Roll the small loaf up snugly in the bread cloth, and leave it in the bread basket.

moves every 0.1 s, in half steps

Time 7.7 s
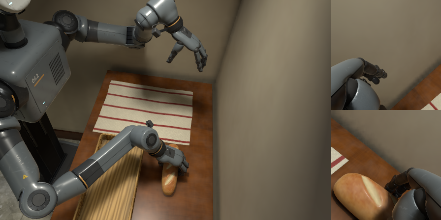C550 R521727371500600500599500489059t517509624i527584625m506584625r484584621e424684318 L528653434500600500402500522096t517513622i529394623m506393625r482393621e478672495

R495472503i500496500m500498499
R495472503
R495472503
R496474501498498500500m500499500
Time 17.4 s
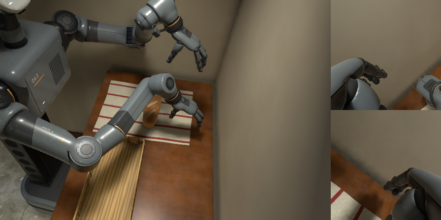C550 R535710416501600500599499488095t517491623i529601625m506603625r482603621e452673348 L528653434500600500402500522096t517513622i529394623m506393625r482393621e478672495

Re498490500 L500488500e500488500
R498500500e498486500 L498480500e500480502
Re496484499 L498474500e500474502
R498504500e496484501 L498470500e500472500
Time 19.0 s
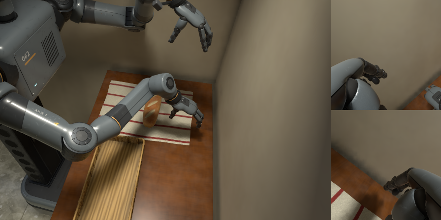C550 R535710416501600500599499488095t517491623i529601625m506603625r482603621e449659350 L528630434500600500402500522096t517513622i529394623m506393625r482393621e478649495

L500498500
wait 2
R500510500t500506501i500499500m500497500r500497500
R502524500t500511501i499493500m500492500r501492500
R502534500500498500500t500513500i499491499m500488500r501489500
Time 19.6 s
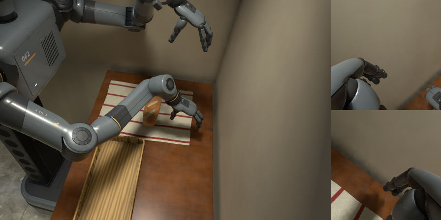C550 R535712416501600500599499488086t517496624i528597626m506600625r483599621e449660351 L528630434500600500402500522096t517513622i529394623m506393625r482393621e478649495

R502538502500496500500t500510500m500488500r501489500
R502542502t500510500i499494499m500488500r501489500
R501542504500496500500t500506500i499490500m500488500r501489500
R502542502t500505500i499489500m500495500r500495500
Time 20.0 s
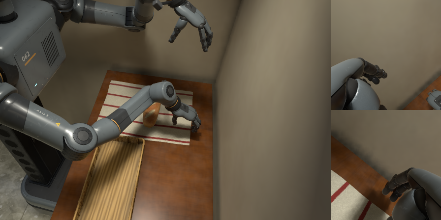C550 R536721416500600499600500491060t517509624i527587625m506584625r484585621e448663353 L528630434500600500402500522096t517513622i529394623m506393625r482393621e478649495

R502540500500498500500t500503500i500496500m500495500r500495500e496508509
R502534500502498500500t500503500i500497500r500496500
R502528500t500503500r500497500
R500516500500498500500t500499500i500499500
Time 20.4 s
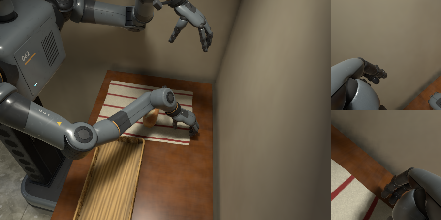C550 R536728416500600500600500492052t517512624i527581625m506580625r484580621e447665355 L528630434500600500402500522096t517513622i529394623m506393625r482393621e478649495

Rt500504500i500497500m500498500
Rt500501500i500499500m500499500
Rt500503500i500498500
Rt500501500i500501500m500501500
L504506499
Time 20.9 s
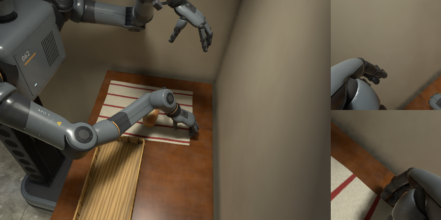C550 R536729416500600500600500493048t517515624i526578625m506579625r484580621e447665355 L528630434500600500402500522096t517513622i529394623m506393625r482393621e478649495

L515522499496502499500e493522496
L526544501492504500500e486548491
L540570506490506500500e476568487
L551596512490504500500e462586484
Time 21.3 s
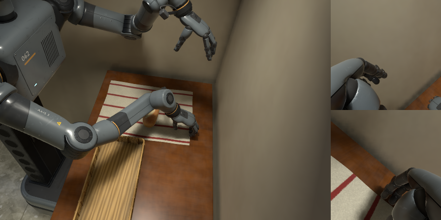C550 R536729416500600500600500493048t517515624i526579625m506579625r484580621e447666355 L535642435500600494403501525096t517513622i529394623m506393625r482393621e475658493

L554620523490502498500e449598481
L549640539493498496500e433606480
L542658556496494497500e419604479
L529670569500492498500e410596480
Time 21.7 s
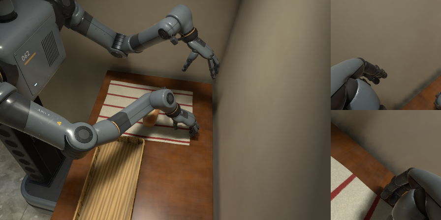C550 R536729416500600500600500493048t517515624i526579625m506579625r484580621e447665355 L545673444501599489403503523096t517513622i529394623m506393625r482393621e462680489

L511672576507492497500e406584479
L494664578512492500500e408570479
L483644574514492501500e418552481
L477614561512492500500e434538484
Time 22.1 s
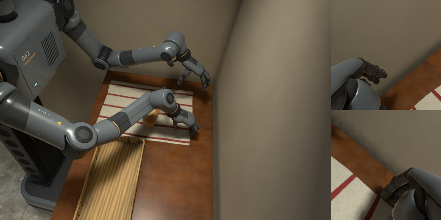C550 R536729416500600500600500493048t517515624i526579625m506579625r484580621e447665355 L544706460501600497402501518096t517513622i529394623m506393625r482393621e443695485

L479576541510496502500e453524488
L488538520506498501500
hold
hold
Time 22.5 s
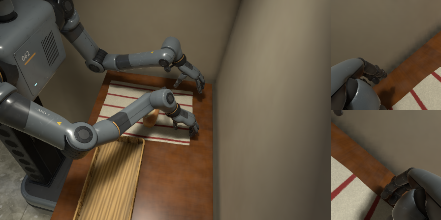C550 R536729416500600500600500493048t517515624i526579625m506579625r484580621e447665355 L542714464500600500401500516096t517513622i529394623m506393625r482393621e436698483

L500498500
hold
L500502500t500496501i500504501m500505500r500505500
R500502500 L500508500t500490502i499510501m500511500r501511500e498500510
R498504500 L498516500t500490501i499511501m500512500r501512500
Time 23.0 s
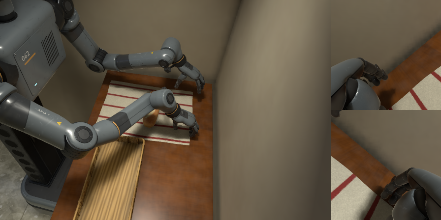C550 R536730416500600500600500493048t517515624i526579625m506579625r484580621e447665355 L542714464500600500401500516093t517508623i529399625m506398625r483398621e436698484

R498504500 L498520502t500488500i499512500m500512500r501512500e494500519
R498502500 L498524500t500489500i499512500m500512500r501512500
R498502500 L498526500t500488500i499512500m500512500r501512500
R498504500 L498526500i499506500m500507500r501507500
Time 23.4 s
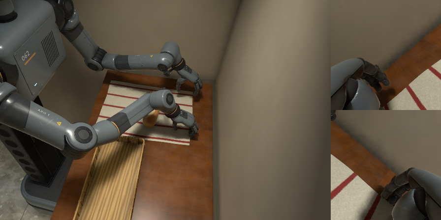C550 R536730416500600500600500493048t517515624i526579625m506579625r484580621e447666355 L541720464500600500401500516060t517492624i527416625m506415625r484416621e435698486

R498504500 L500526500t500494500i500501500m500501500r500505500
L498530500t500499500i500501500m500501500r500501500
R500502502 L498530500t500496500i500504500m500505500r500503500
R498504500500500498500 L498526500t500498500i500502500m500501500
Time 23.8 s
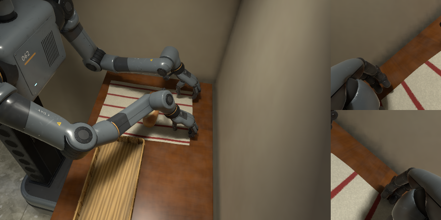C550 R535731416500600500600500493048t517515624i526579625m506579625r484580621e446666355 L541726464500600500401500516053t517488624i527419625m506419625r484419621e433699486

R498504500 L500524500t500493500i500504500m500502500
R498502500 L500522498t500501500i500501500r500501500
R498502502 L500518498t500497500i500503500m500502500
L498514500t500501500i500501500m500502500
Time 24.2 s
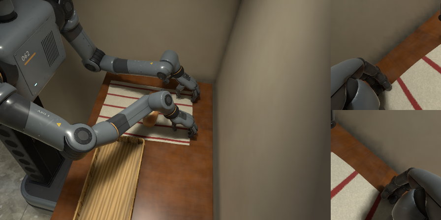C550 R535732416501600500600499493048t517515624i526579625m506580625r484580621e446667355 L541731464500600500401500516048t517485624i526421625m506420625r484420621e432699486

hold
Li500499500
hold
Rm500499500
R500502500t499499500 L500500500
R500504500 L500502500
L500506500
